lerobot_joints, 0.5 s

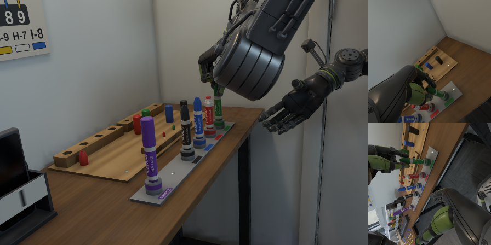R joints -22 11 -36 110 49 -37 76, 233 113 840, -6 100 8, 61 10 -79, 96, tips 15 -12 123, 21 106 124, 4 106 125, -13 107 122, -28 104 102. L joints 20 25 -50 119 -2 -96 65, 411 112 850, 0 0 -100, -97 -23 0, 0, tips 4 -36 125, 26 -56 126, 7 -43 70, -10 -40 63, -22 -40 56. Torso joints 477. Camera -161 775 1045, 70 -65 -30, -70 -71 -6
{"right_j1.pos": -22.0, "right_j2.pos": 11.0, "right_j3.pos": -35.7, "right_j4.pos": 110.3, "right_j5.pos": 49.2, "right_j6.pos": -37.2, "right_j7.pos": 76.2, "right_grip.pos": 100, "right_thumb_x.pos": 15.0, "right_thumb_y.pos": -12.0, "right_thumb_z.pos": 123.1, "right_index_x.pos": 21.1, "right_index_y.pos": 105.7, "right_index_z.pos": 124.2, "right_middle_x.pos": 4.0, "right_middle_y.pos": 106.2, "right_middle_z.pos": 125.3, "right_ring_x.pos": -12.5, "right_ring_y.pos": 106.7, "right_ring_z.pos": 121.6, "right_little_x.pos": -28.1, "right_little_y.pos": 104.4, "right_little_z.pos": 102.2, "left_j1.pos": 20.0, "left_j2.pos": 25.0, "left_j3.pos": -49.9, "left_j4.pos": 118.7, "left_j5.pos": -2.1, "left_j6.pos": -95.5, "left_j7.pos": 65.0, "left_grip.pos": 0, "left_thumb_x.pos": 4.2, "left_thumb_y.pos": -36.4, "left_thumb_z.pos": 124.5, "left_index_x.pos": 26.4, "left_index_y.pos": -56.0, "left_index_z.pos": 126.4, "left_middle_x.pos": 6.6, "left_middle_y.pos": -43.4, "left_middle_z.pos": 69.9, "left_ring_x.pos": -9.7, "left_ring_y.pos": -40.5, "left_ring_z.pos": 62.6, "left_little_x.pos": -21.5, "left_little_y.pos": -39.6, "left_little_z.pos": 56.2, "t1.pos": 477.3}

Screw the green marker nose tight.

{"right_j1.pos": -22.0, "right_j2.pos": 11.0, "right_j3.pos": -35.7, "right_j4.pos": 110.3, "right_j5.pos": 49.2, "right_j6.pos": -37.3, "right_j7.pos": 76.2, "right_grip.pos": 100, "right_thumb_x.pos": 14.9, "right_thumb_y.pos": -11.9, "right_thumb_z.pos": 123.1, "right_index_x.pos": 21.1, "right_index_y.pos": 105.6, "right_index_z.pos": 124.3, "right_middle_x.pos": 3.9, "right_middle_y.pos": 106.2, "right_middle_z.pos": 125.3, "right_ring_x.pos": -12.6, "right_ring_y.pos": 106.7, "right_ring_z.pos": 121.6, "right_little_x.pos": -28.2, "right_little_y.pos": 104.3, "right_little_z.pos": 102.2, "left_j1.pos": 20.0, "left_j2.pos": 25.1, "left_j3.pos": -49.9, "left_j4.pos": 118.6, "left_j5.pos": -2.0, "left_j6.pos": -95.4, "left_j7.pos": 65.0, "left_grip.pos": 12, "left_thumb_x.pos": 14.5, "left_thumb_y.pos": -27.8, "left_thumb_z.pos": 124.5, "left_index_x.pos": 16.7, "left_index_y.pos": -65.0, "left_index_z.pos": 126.3, "left_middle_x.pos": 6.6, "left_middle_y.pos": -43.4, "left_middle_z.pos": 69.1, "left_ring_x.pos": -9.8, "left_ring_y.pos": -40.3, "left_ring_z.pos": 61.9, "left_little_x.pos": -21.4, "left_little_y.pos": -39.6, "left_little_z.pos": 56.2, "t1.pos": 477.3}
